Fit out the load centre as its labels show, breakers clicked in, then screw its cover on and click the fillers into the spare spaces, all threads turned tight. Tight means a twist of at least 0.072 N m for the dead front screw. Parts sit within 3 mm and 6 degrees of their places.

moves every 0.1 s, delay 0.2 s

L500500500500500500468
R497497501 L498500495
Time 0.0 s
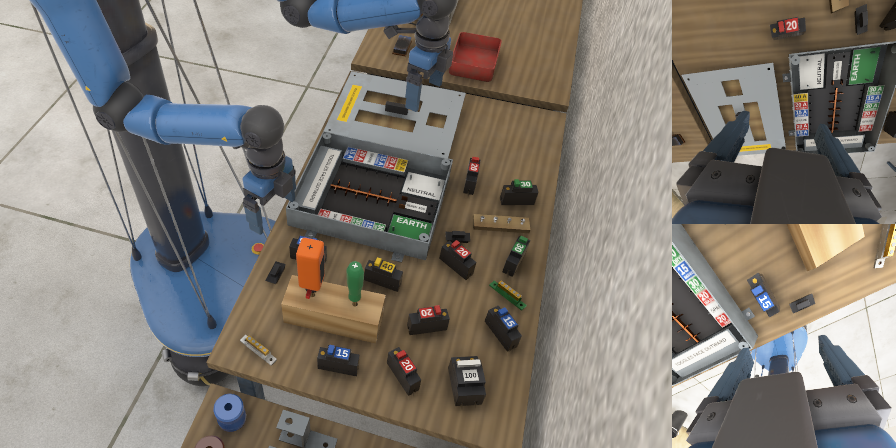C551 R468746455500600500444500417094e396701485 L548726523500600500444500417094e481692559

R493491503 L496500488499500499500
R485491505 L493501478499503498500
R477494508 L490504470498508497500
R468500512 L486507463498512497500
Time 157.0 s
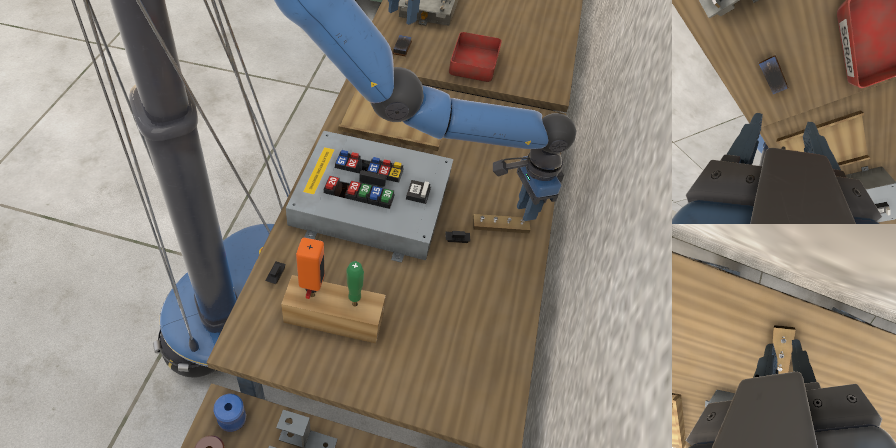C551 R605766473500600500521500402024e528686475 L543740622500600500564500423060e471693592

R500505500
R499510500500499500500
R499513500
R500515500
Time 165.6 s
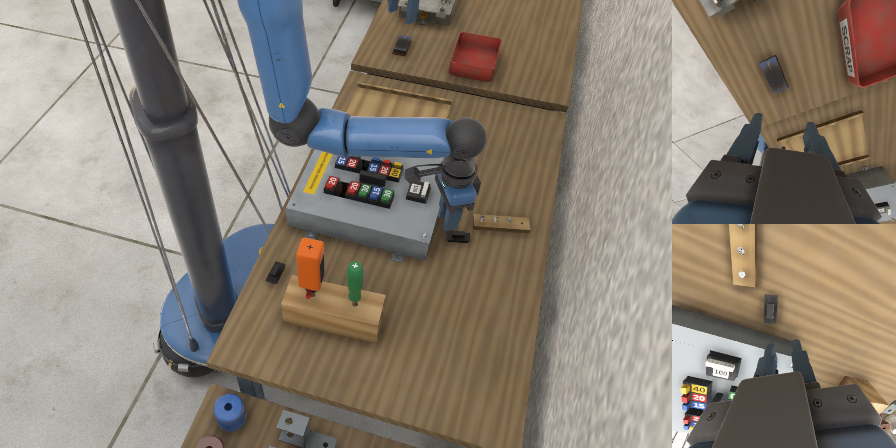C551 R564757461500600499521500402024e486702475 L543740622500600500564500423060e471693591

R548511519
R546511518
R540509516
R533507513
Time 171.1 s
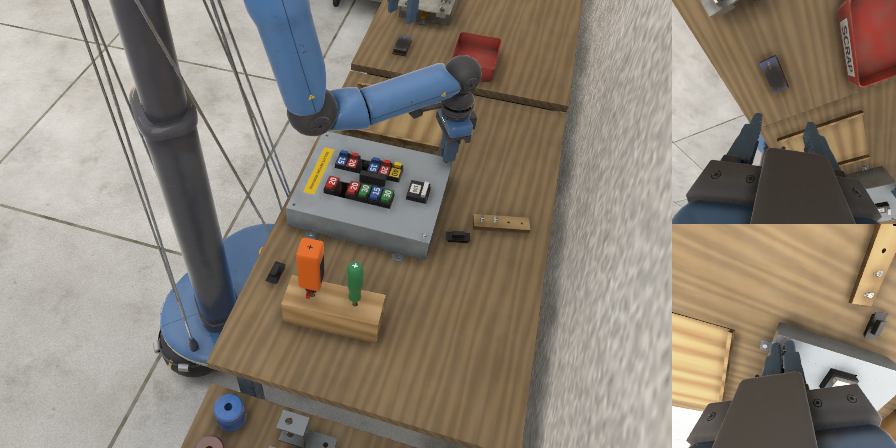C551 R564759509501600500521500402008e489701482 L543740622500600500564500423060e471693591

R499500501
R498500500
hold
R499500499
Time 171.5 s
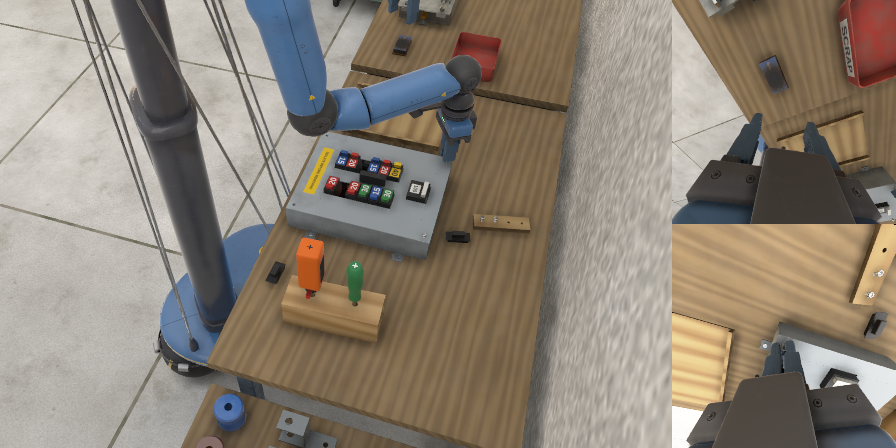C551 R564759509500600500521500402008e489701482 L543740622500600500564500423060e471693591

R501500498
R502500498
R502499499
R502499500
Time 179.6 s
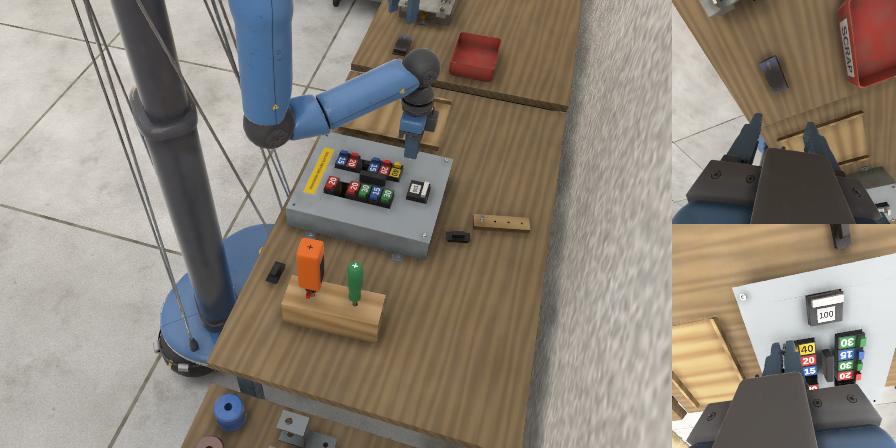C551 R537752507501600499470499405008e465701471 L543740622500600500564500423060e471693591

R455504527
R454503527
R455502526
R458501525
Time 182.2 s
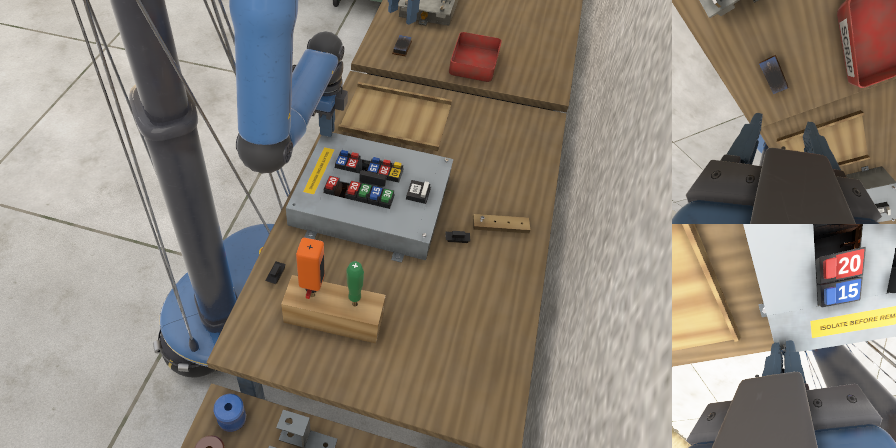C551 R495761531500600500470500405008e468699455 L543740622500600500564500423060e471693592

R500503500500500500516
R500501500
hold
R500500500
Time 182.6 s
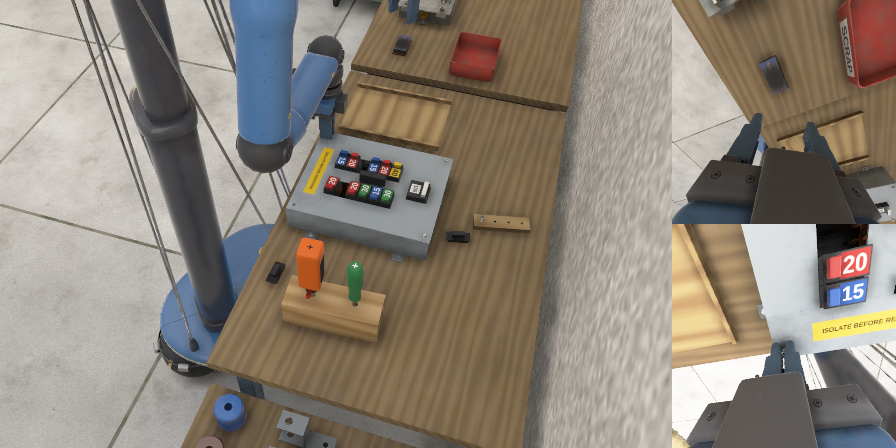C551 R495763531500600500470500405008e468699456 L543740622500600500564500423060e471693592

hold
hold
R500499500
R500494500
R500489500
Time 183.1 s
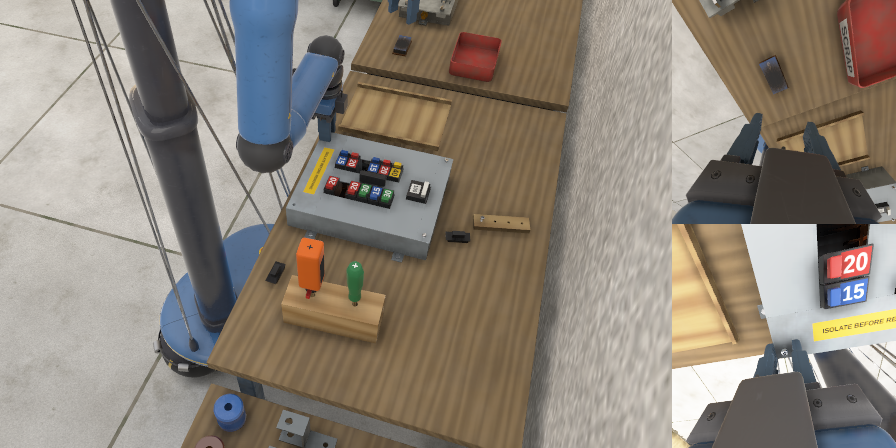C551 R495763531500600500470500405024e468699456 L543740622500600500564500423060e471693592

R500484500
R500482500
R500485500
R500490500
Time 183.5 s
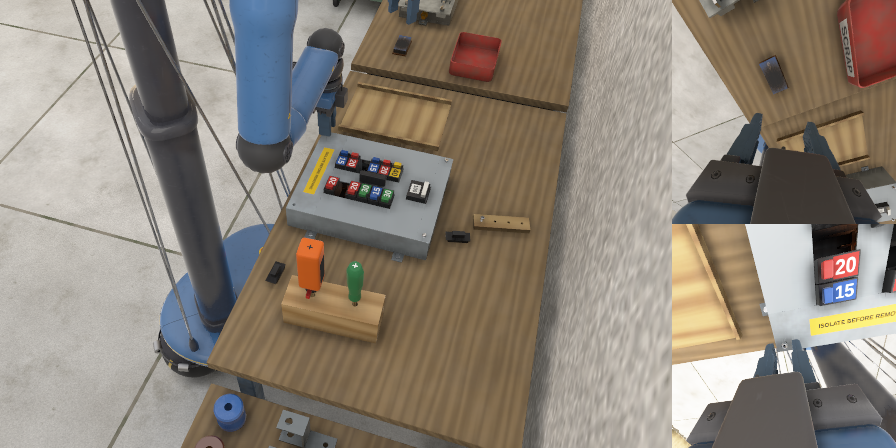C551 R495756531500600500470500405024e468699455 L543740622500600500564500423060e471693592

hold
R500499500
hold
hold
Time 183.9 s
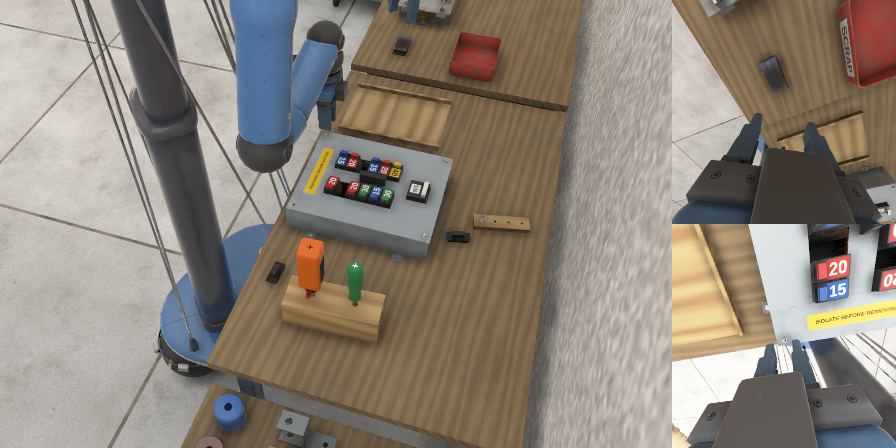C551 R495754531500600500470500405024e468699455 L543740622500600500564500423060e471693592

B497498500
B490493500
B479486499
B470480499
B464476499
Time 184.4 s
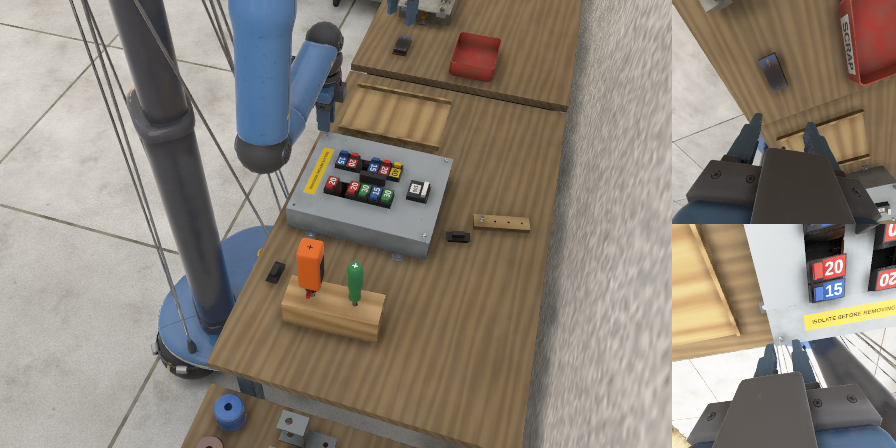C551 R493754528500600500470500405024e465699451 L541741619500600499564500423060e468693587

B462475499
R498499498 B465477499
B472481499
B481487499
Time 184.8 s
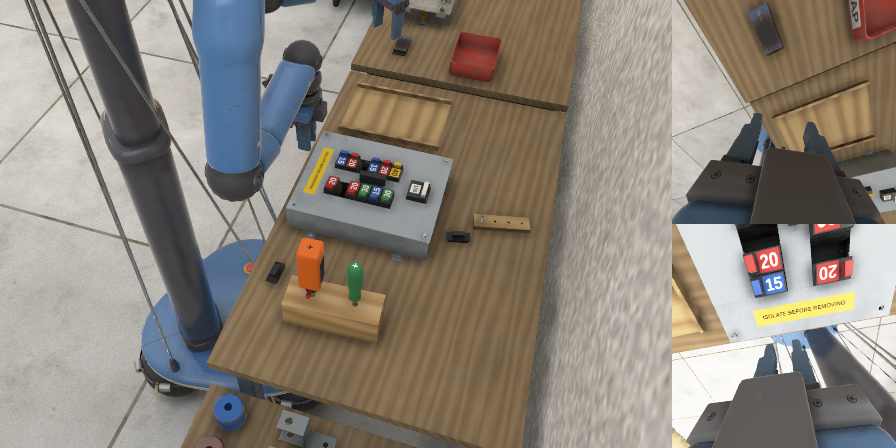C551 R480753509501600501470501405024e454699435 L529739600500600500563500423060e457693571

B492495500
hold
hold
hold
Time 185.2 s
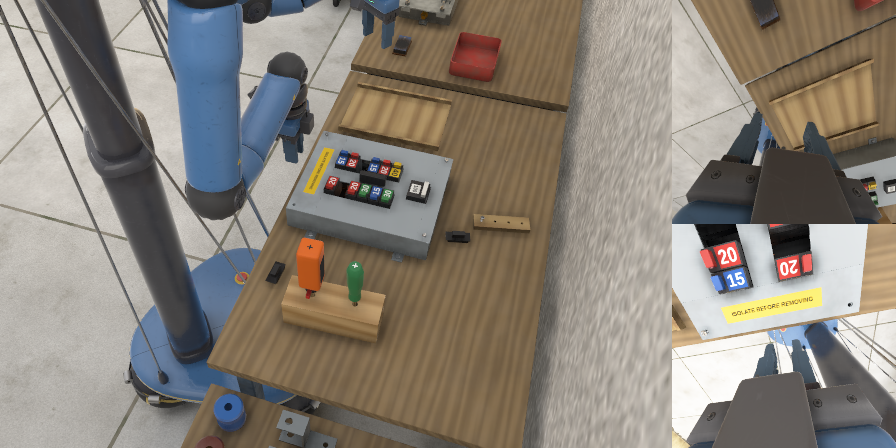C551 R477753504500600501470501405024e451699429 L526739595500600500563500423060e453693565

hold
hold
hold
hold
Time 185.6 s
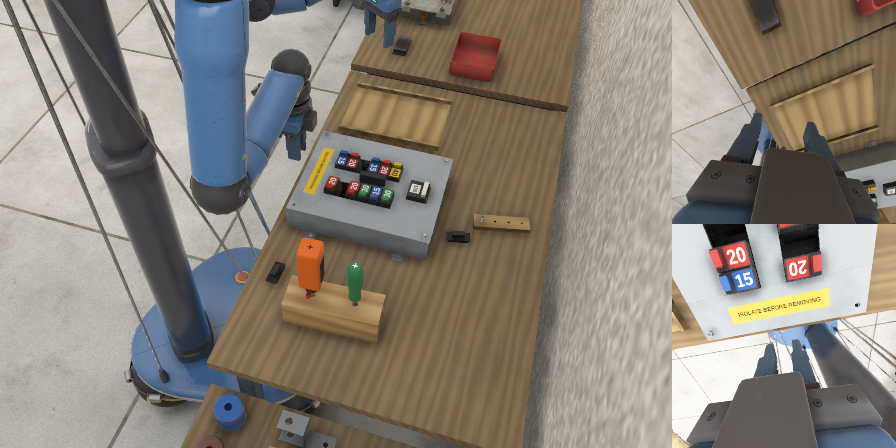C551 R478754505500600500470500405024e451699430 L527740596500600500563500423060e454693566

hold
hold
R507497499500499500500
R514494495500498500500
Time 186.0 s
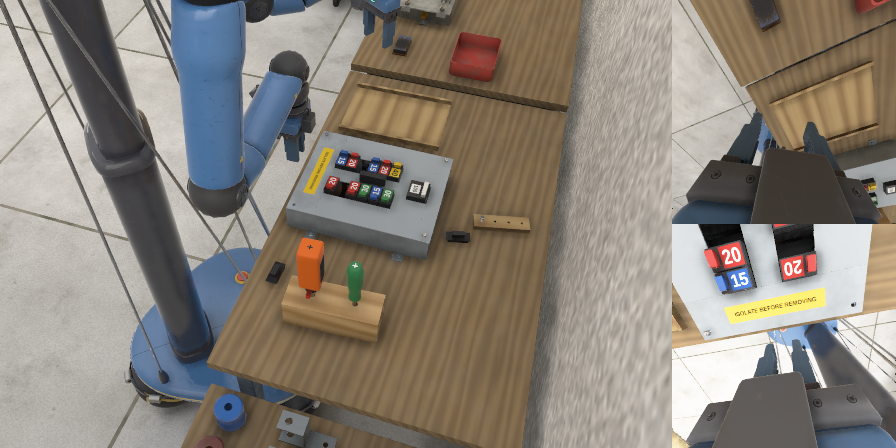C551 R478754505500600500470500405024e451699430 L527740596500600500563500423060e454693566

R523495492500497500500
R532496490500496500500
R540498489500495500500
R546500488500494499500
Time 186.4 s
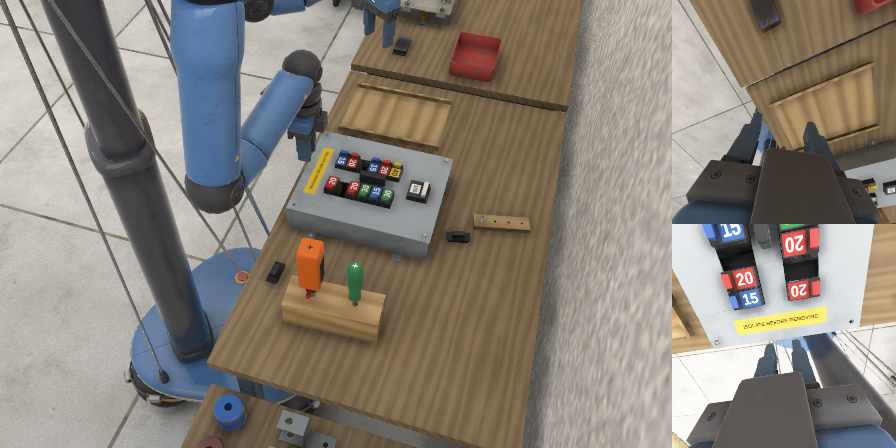C551 R488752502500600500474500403024e448700433 L527740596500600500563500423060e454693566

R549501486499493499500
R550500486499493499500
R550501486499493499500
R550501485500492500500
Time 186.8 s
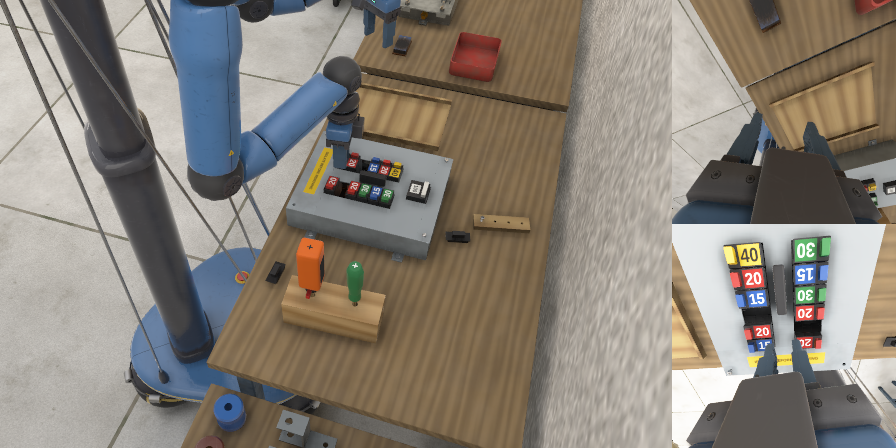C551 R509752496500600500484500401024e450702443 L527740596500600500563500423060e454693566

R549501486500492500500
R550501486499492499500
R550501486499492499500
R550500486500493499500
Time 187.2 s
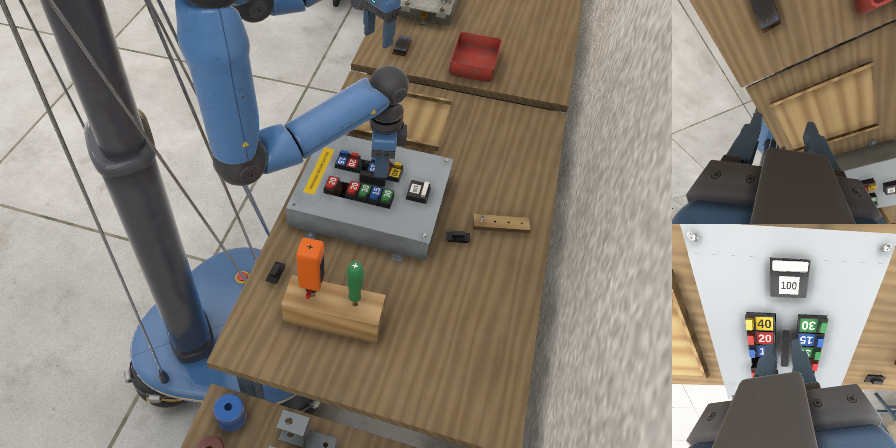C551 R531752490499600500496500400024e461702452 L527740596500600500563500423060e454693566

R550500486500493499500
R549501486499492499500
R549502486499492499500
R549503486500493500500
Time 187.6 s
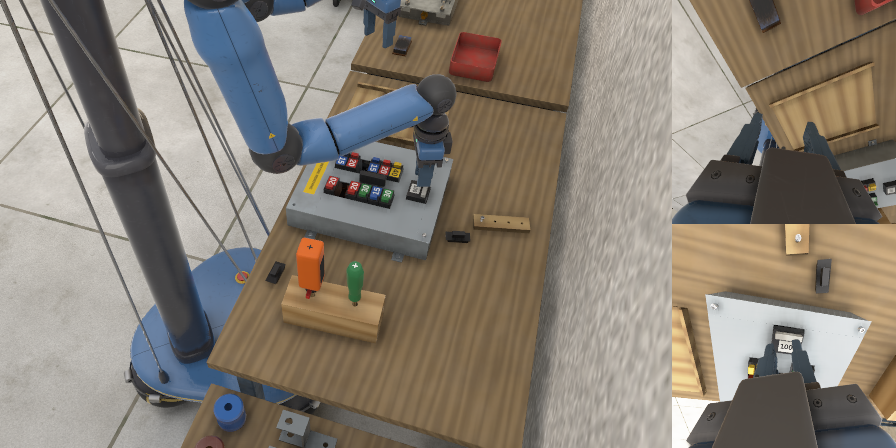C551 R553753484500600500508500400024e478700458 L527740596500600500563500423060e454693566

R547506487500494500500
R544511488500494499500
R535517490500495499500
R525520493500496499500
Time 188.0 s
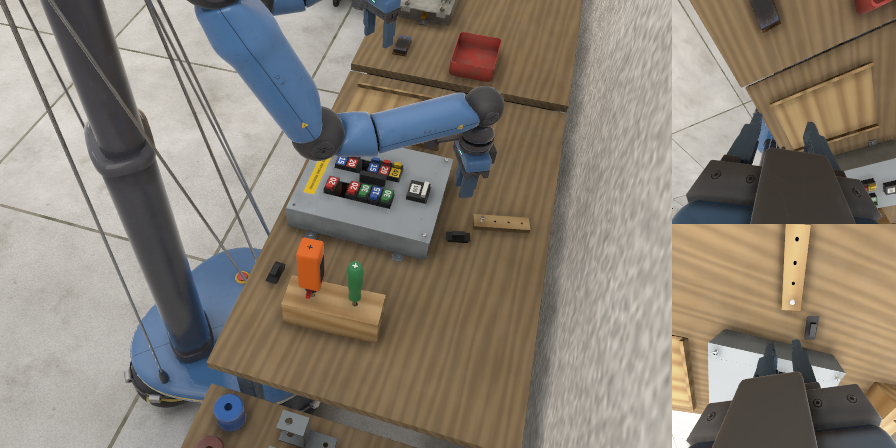C551 R574756478499600500518500402024e497693460 L527740596500600500563500423060e454693566

R514519496
R506516499
R501509500
hold
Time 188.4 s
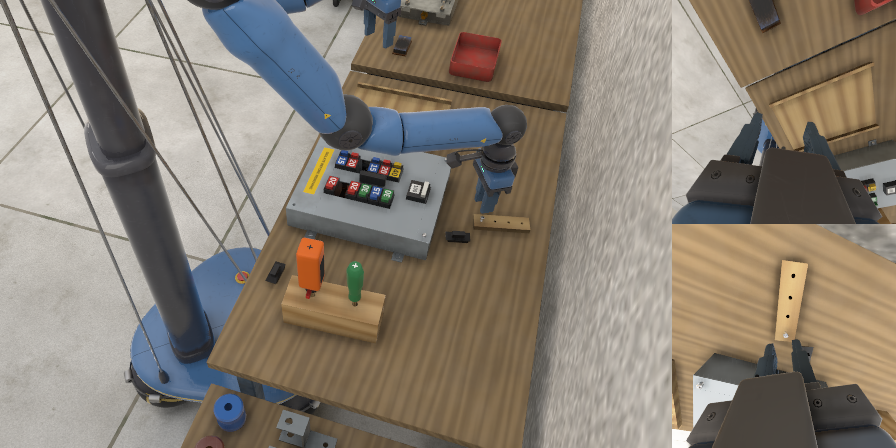C551 R582765476500600500521500402024e505689460 L527740596500600500563500423060e454693566

hold
hold
hold
R501505499
R502511498499499501500
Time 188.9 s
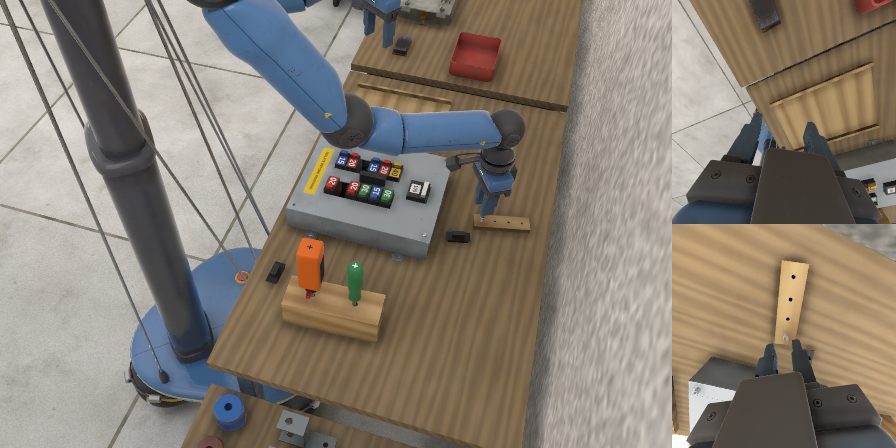C551 R582766476500600500521500402024e505689460 L527740596500600500563500423060e454693566

R502514498
R501515500500500500500
R500513500
R500509500500500499476
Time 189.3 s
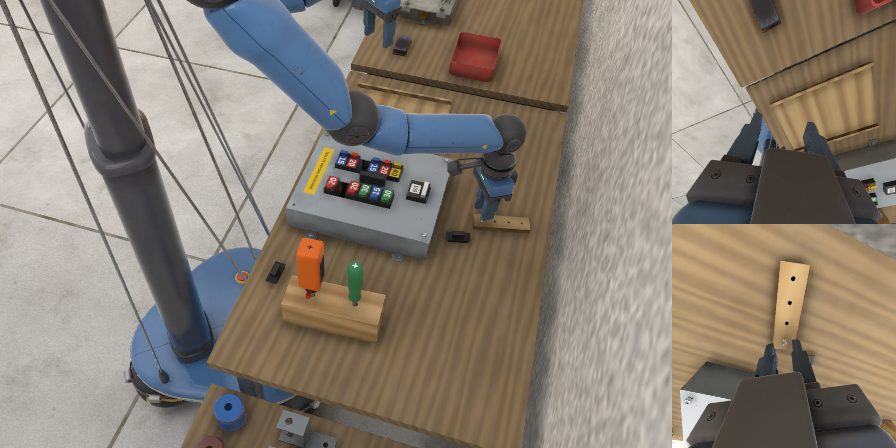C551 R582771475499600500522500402024e509686461 L527740596500600500563500423060e454693566

R499505500
R499502500500500500500
R499501500
hold
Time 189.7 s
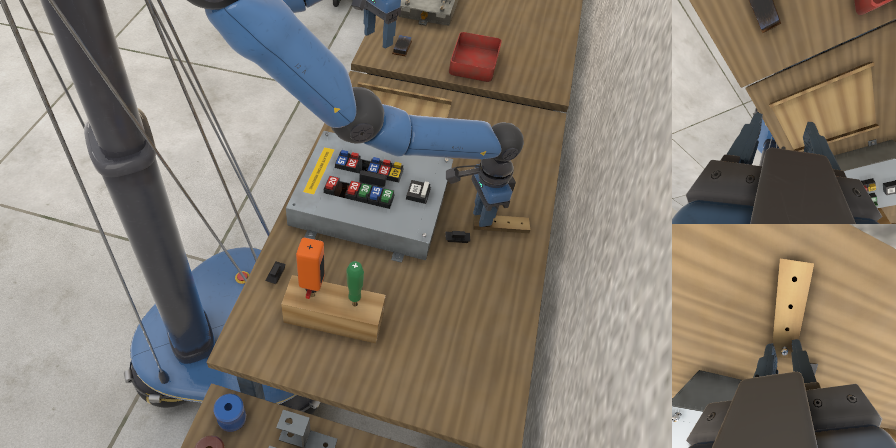C551 R582774475500600500522500402023e510686461 L527740596500600500563500423060e454693566

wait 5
R500500499
hold
hold
hold
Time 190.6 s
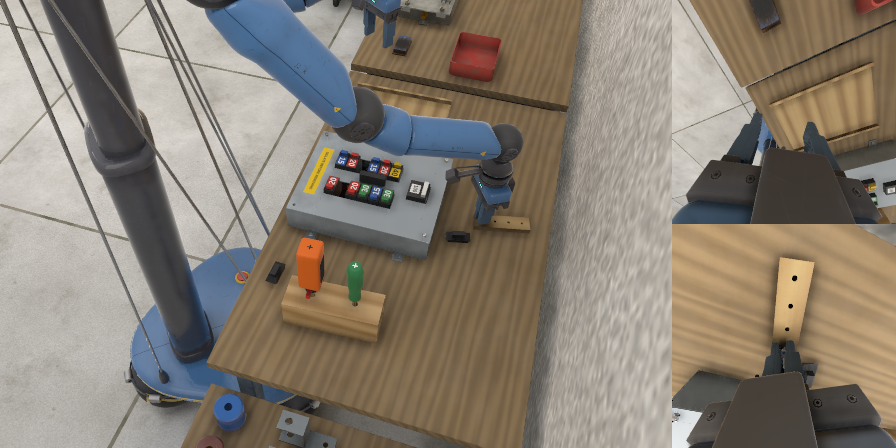C551 R582774475500600500522500402008e510686461 L527740596500600500563500423060e454693566

R500492500
R499483500
R497473500
R494466500
R485462500
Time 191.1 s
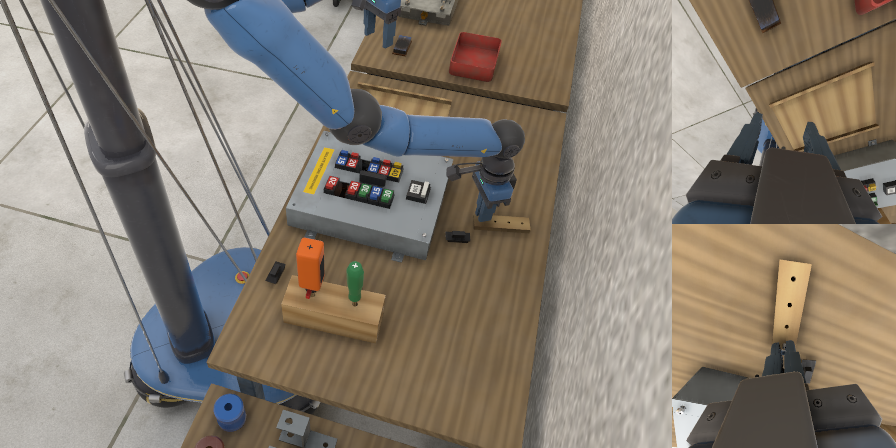C551 R582769475500600500522500402008e506688460 L527740596500600500563500423060e454693566

R474462500
R463469500
R455478500
R451487500
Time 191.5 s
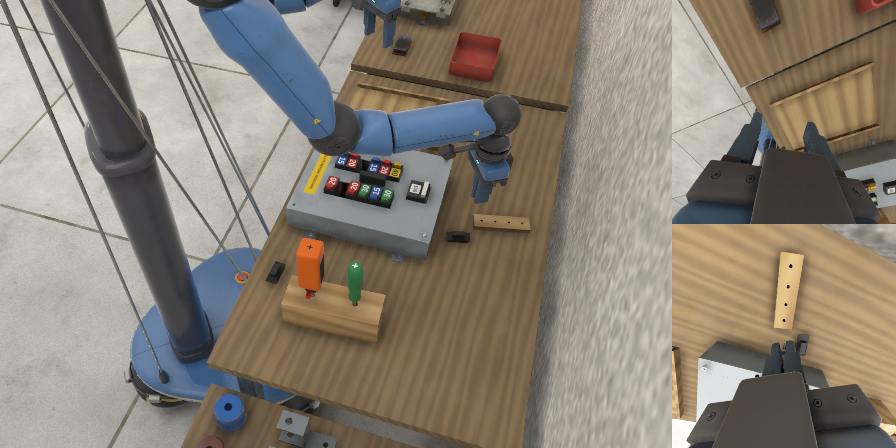C551 R574753475501600500522500402008e493695458 L527740596500600500563500423060e454693566

R449493501
R448497501
R448499500
R448500500
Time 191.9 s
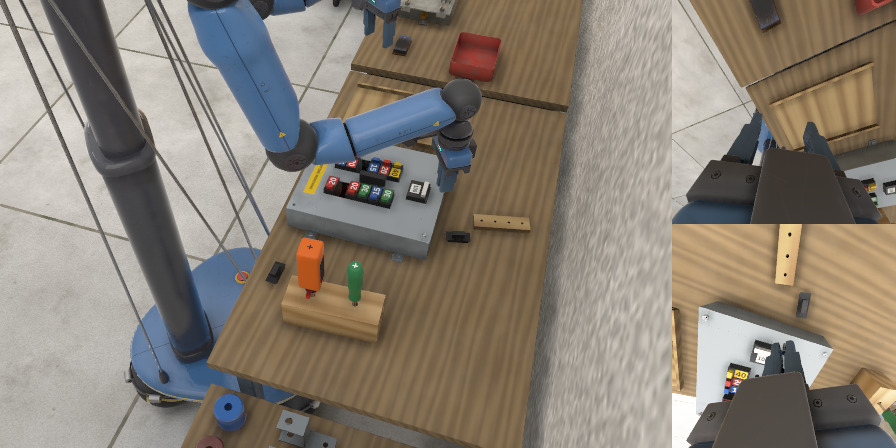C551 R552747475500600500522500402008e473701455 L527740596500600500563500423060e454693566

R449500500
R449500500
R449500501
R448501501
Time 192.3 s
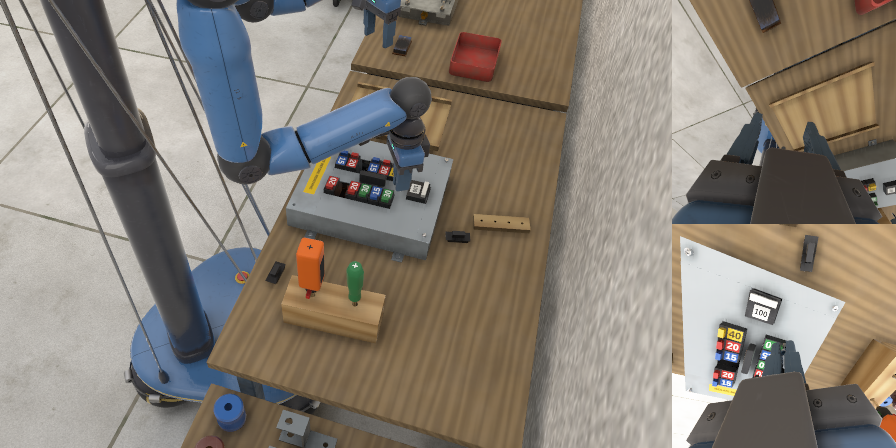C551 R529747475500600499522499402008e452702449 L527740596500600500563500423060e454693566

R449501500
R449501500
R449501501
R450503501
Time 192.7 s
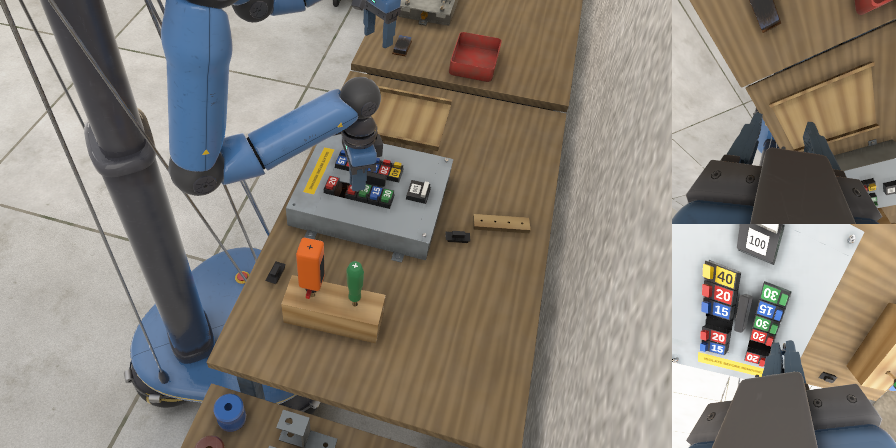C551 R506747475500600499522499402008e434698437 L527740596500600500563500423060e454693566

R453505500
R460509500
R469512501
R481514501
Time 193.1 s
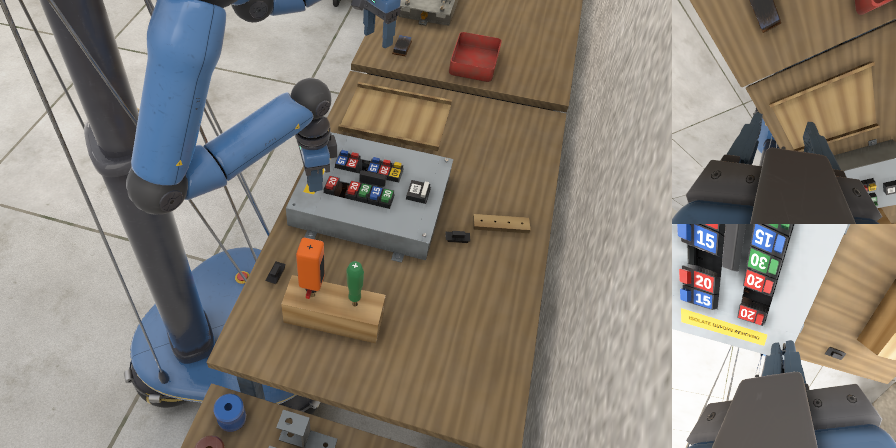C551 R484749475500600499522499402008e427690418 L527740596500600500563500423060e454693566

R491513500
R497507500
hold
hold
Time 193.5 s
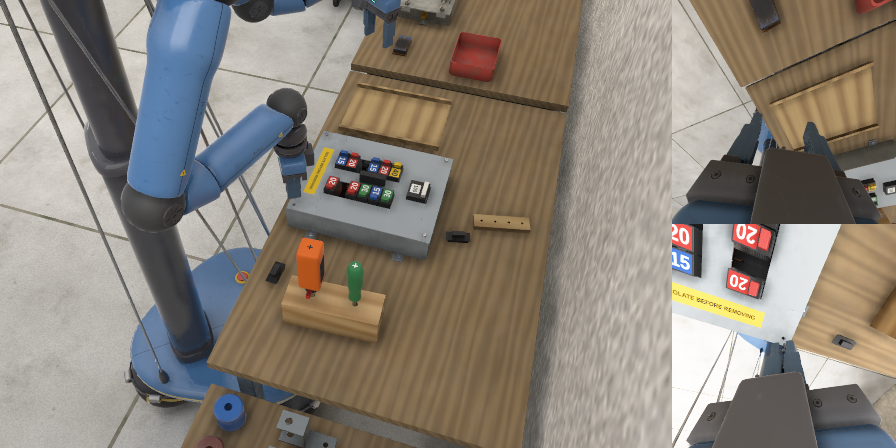C551 R477755475500600499522499402008e429688412 L527740596500600500563500423060e454693566

hold
R500500500
hold
hold
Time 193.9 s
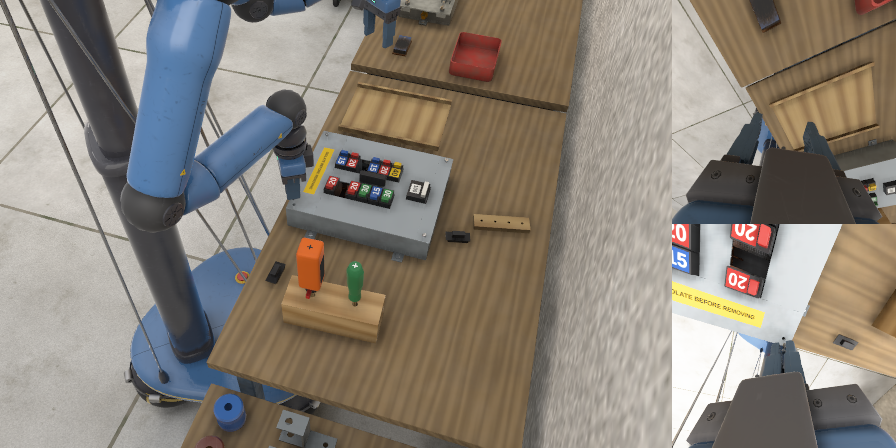C551 R477755475500600500522500402008e429688412 L527740596500600500563500423060e454693566

R500503500
R500505500
R500508500
R501510500
R501509500
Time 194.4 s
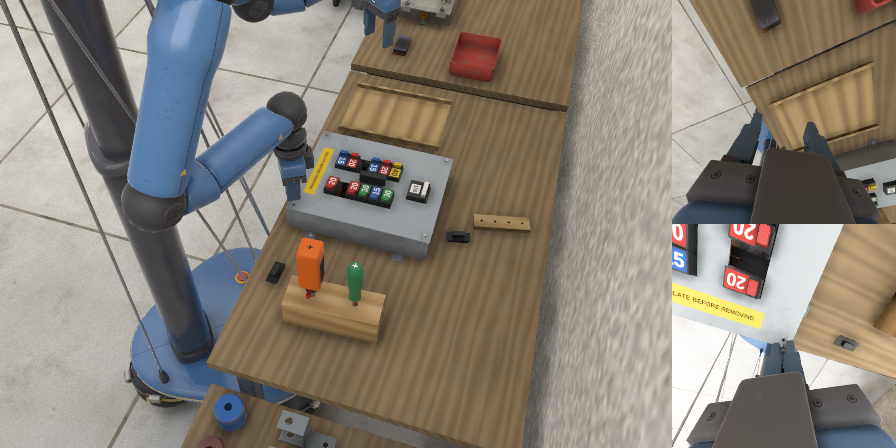C551 R477756475500600499522499402008e429689413 L527740596500600500563500423060e454693566

R500508500
hold
hold
R499502501
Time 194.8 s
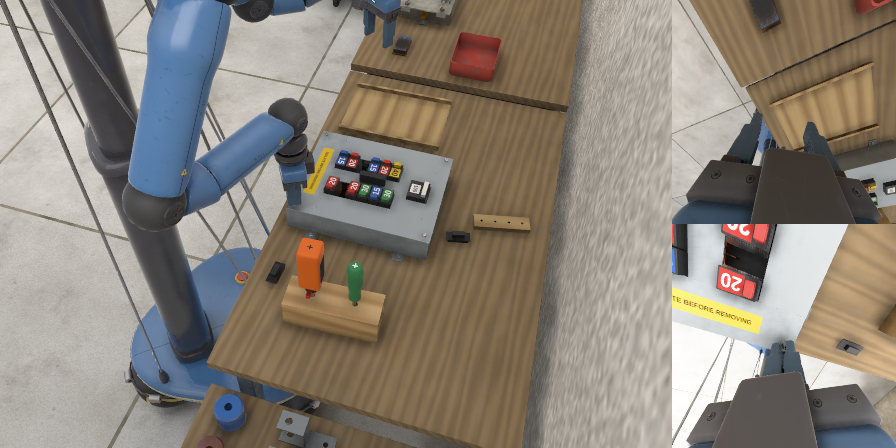C551 R477759475500600499522499402008e429689413 L527740596500600500563500423060e454693566

R499501501
R499501500
R498501499
R499501498
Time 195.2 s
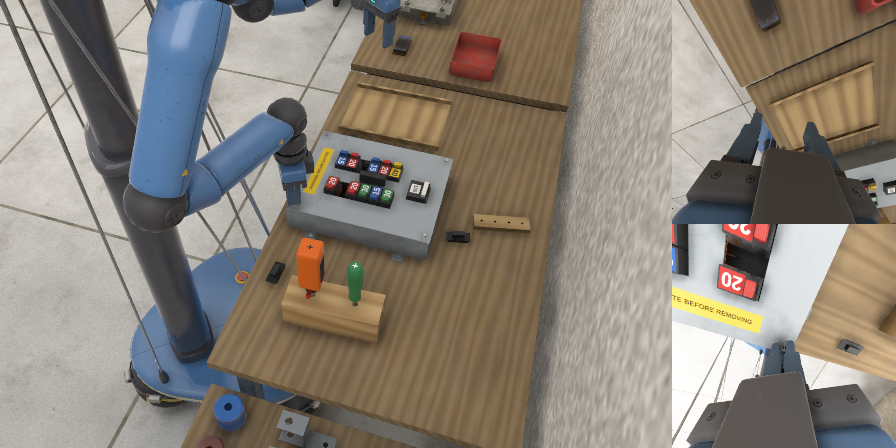C551 R477759476500600499522499402008e430689413 L527740596500600500563500423060e454693566

R500501498
R501501498500500500500
R502501498
R503501499
